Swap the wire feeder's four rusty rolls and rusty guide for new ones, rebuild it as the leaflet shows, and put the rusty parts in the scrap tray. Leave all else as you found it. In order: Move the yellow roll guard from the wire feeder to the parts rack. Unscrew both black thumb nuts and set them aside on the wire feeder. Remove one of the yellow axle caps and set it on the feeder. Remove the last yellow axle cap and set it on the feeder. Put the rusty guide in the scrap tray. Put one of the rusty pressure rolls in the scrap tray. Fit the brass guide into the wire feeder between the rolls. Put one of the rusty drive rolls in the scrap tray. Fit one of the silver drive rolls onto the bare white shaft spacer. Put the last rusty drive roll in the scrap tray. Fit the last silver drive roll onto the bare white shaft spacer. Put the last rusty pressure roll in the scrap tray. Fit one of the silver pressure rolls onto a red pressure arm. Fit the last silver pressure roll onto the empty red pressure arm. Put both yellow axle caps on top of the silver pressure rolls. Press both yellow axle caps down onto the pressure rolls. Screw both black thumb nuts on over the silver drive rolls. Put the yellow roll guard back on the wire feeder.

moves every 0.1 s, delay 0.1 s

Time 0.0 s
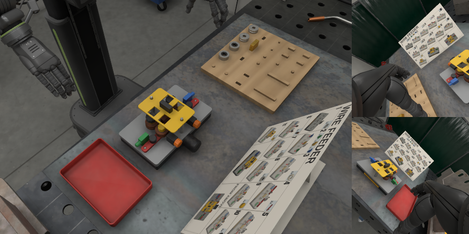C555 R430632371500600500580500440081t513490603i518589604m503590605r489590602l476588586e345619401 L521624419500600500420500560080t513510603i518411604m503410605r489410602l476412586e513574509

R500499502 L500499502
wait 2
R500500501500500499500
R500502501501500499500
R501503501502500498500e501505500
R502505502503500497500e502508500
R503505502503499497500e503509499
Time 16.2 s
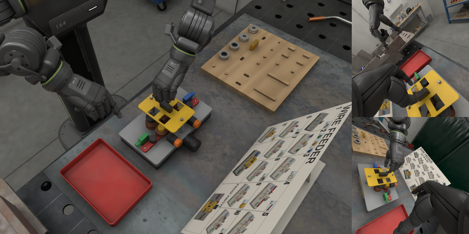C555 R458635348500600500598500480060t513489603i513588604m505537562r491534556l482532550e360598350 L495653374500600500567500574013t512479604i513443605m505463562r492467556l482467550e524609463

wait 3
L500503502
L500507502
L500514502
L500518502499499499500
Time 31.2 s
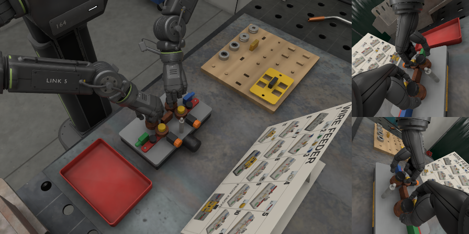C555 R484671370499600500600502490023t513515604i512565606m505537560r492534552l481533547e395597350 L498671386501600501503499600024t512486605i513436606m506463561r492467553l482467548e523591470

R501497499499549498500m500500502r500500502l501500501 L500498498498547501500m499500501r500500502e518549514
R501498500499553499500t499505500i500495500r500500503l501500503 L501498499499551501500t500495500i499506500m499500501l500501502e518567510
R501499502499560500500e542495516 L501499502499560502500
R500499502499561500500i500495500e551481526 L500499502499562502500t500495500i500506500m500500501
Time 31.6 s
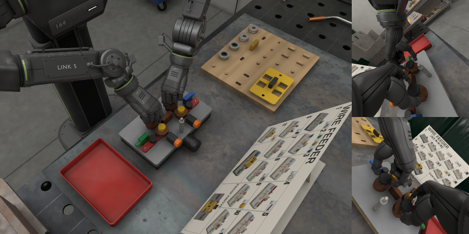C555 R484670370500600501578501437018t512518604i513561605m505537562r492534555l482533549e402599351 L498670386502600501555498583019t513483605i512440606m505463562r492467555l482468550e528607473

R500499501499552500500t500499500i500495500e549473531 L498499502499554503500t500495500i500503500
R499498500498533500500i500495500e535473527 L498499501499534502500t500496500
R499498500498509500500t501504499i500497499 L498499501499508501500t500500499i500504499
R498499501499483501500t502515497i501490497m500500499r500500498l500500499 L498499501500482500500t500492498i502513497m500500499r500499500l501499499
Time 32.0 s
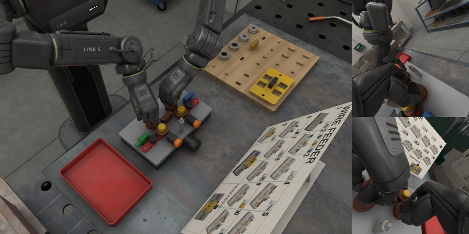C555 R485671370501600500543499410018t511517604i513558606m505537562r492534555l482533550e414591359 L498671386499600500586501550016t513480605i512440606m505463562r492467555l482468550e527616468

R498499501500457501500t503524494i503481494m500500497l500500498 L499499501500456499500t501483495i503521494m500500497r500500498l501500498e505475519
R498499500500442500500t503525492i503478492r500500497 L499499501500442499500t502476492i504527490l501500498
R498498500500438500500t502525492i504478492m500500497l501500498 L499498501499438499500m500500497r500500497l500500498
R498499500500440499500t501524492i504477492m500500497r500500498l501500498e461512482 L499498502499441500500m500500497l500500498e495457504
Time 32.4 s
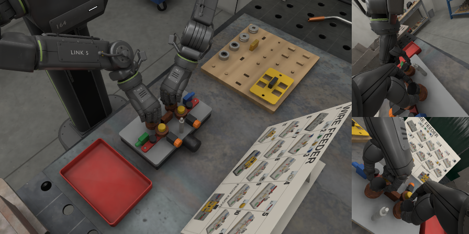C555 R484671370500600500583500444014t514520604i512558605m505537559r492534553l482533548e404591354 L498671386501600501548498588013t512479604i512442605m505463559r492467553l483467548e528605474

R499499500501444500500t499523493r500500498 L498499502499446501500r500500498e497482500
R499499500501448499500m500500497r500500498l500500498e482504493 L499499502499449501500i504525491m500500497r500500498l501500498
R499499500500451499500e488512493 L499498501498450500500
R500499500500450498500m500500498r500500498l500500498e486538486 L500498501498449499500t504478493m500500498r500500498l500500498e496509483
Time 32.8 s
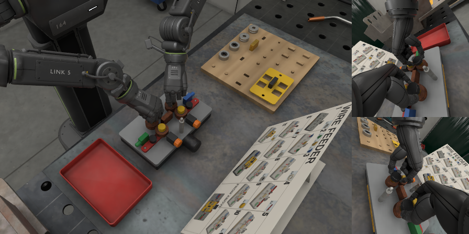C555 R484671370499600500600501501014t514521604i512558605m506537555r492534551l482533546e397593351 L498671386500600501492499600013t512478604i512441606m505463556r492467551l483467546e527601473

R500499500500448499500t498522493m500500498r500500498e488559484 L499498500498446499500m500500498r500500498l500500498
R499499499501444499500 L499498500499443499500e485497463
R499499499502437499500 L498498500499438500500e472478450
R499499500502433499500i505475491m500501499r500501499l500501499 L499498501500435499500m500499499r499499499l500499499e459461443
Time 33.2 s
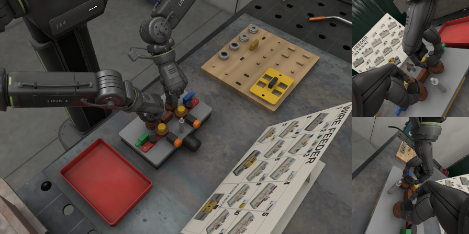C555 R484671370499600498582502557014t514521604i512558605m506537554r492533549l482533544e395610347 L498671386499600500435499576013t513479604i512442606m505463554r492467549l483467544e523600464

R499499500503441499500 L499498501500442499500e455459447
R498499501502456499500t498516495i500481494e532513510 L499498501500456498500t502483495i503520494e459466459
R498499502501482499500t505504499i491492498m500499500l500499500 L499498501500481498500t501494499i501506499r501500500
R498498501500507500500t508497501i490502500r500499501 L499498501500506499500t501500500i500499500m500501501r501501501l500501500e493487499
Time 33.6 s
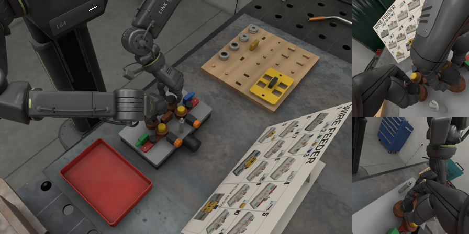C555 R484671370500600501541499591014t507522604i517559606m506538553r492534548l482534543e404616349 L498670386500600500406500533015t512479604i512441606m505462553r492466548l482466543e510589450

R500499500500534500500t507498501i497501500l500499501 L500499501500534500500t500501500i500499500
R500499500500554501500t504498500i499501499e469476492 L500499501500553500500t500502500i500499500e521494535
R499499500500562500500t502498500i499501499 L499499502500561500500t500502500i500498500e529505543
R500498502500561499500t500494500i499503499m500500502r500500501l500500501e484448503 L500499502500561500500t499505500i500495500m500500501r500500501l501500501e529511543
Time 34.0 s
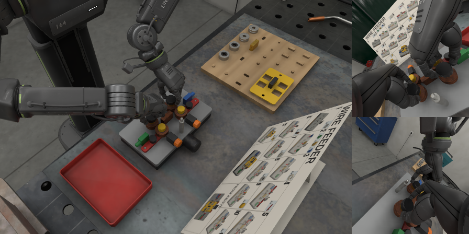C555 R484671369499600499577501563018t514519604i513563605m506537553r492533549l482533544e396610348 L498670385500600501430500571018t513482604i512439606m505463554r492467549l482467543e515587458

R499498502500557498500t499495500i499503500m500500505r500500502l501499502 L500499502499558500500m500500504r499500503l500499503e528519541
R499498503501553499500m500500506r500501504l501500504e503457510 L500499502499554500500t500503500i501498500m500500505l500500503
R498498503501550499500t499499500i500499500m500500505e502486504 L500500502499552500500m500500505r499499504l500501503e511506523
R499498503501550499500m500500504r500500503 L500499502499550501500m500500504r500499503l501501502e506502515
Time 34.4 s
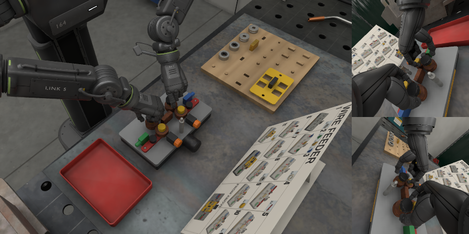C555 R484671370498600500600502507024t513514604i512565605m506537559r492534553l482533548e395596350 L498671386500600501485499599024t513486604i513435606m505464559r492467552l482467547e522590469

R500498500500550498500m500500503l500500502 L500498499499549501500m500500503r500499503l500500501e512521514
R501497500499550497500r500500502 L500498498498548501500r500500502l500500501e518546515
R501498501499551498500t500504500i500497500 L501498499498550501500t500496500i500506499m500500501l500500502e519565512
R501499502499558499500t500505500i500495500m500500501 L501499501499558501500t500495500i500507499
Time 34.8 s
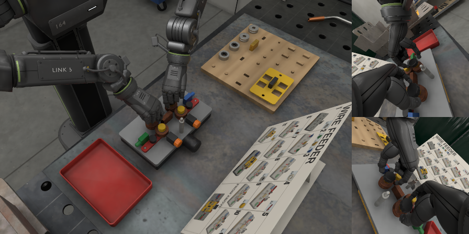C555 R484670369500600501588500453022t513515604i513563605m506537562r492534555l482533550e399598350 L498670385501600501538499592022t513485604i513437606m505464562r492466555l482468549e527601473

R501499502499562500500e546500518 L501499502499562502500t500495500
R500499501499555500500t500504500i500495500 L499499502499556502500t500496500i500499500
R499499501499538500500t500499500i500496500 L498499501499539502500t500496500
R499499501499513500500i500495500 L498499501499513501500t500496500
